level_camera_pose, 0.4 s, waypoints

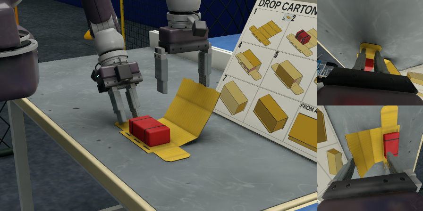R 43 307 1092, -2 100 -1, -88 -2 -48, 94. L -80 397 1144, 24 86 -44, 88 -1 48, 27. Base. Camera 416, -1 31 95, 100 3 0
R511577523498600499412498452094 L480599536524586456588499548027 B500500500

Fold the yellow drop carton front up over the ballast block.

R513579524498600499412498452094 L480600536524587456588499548026
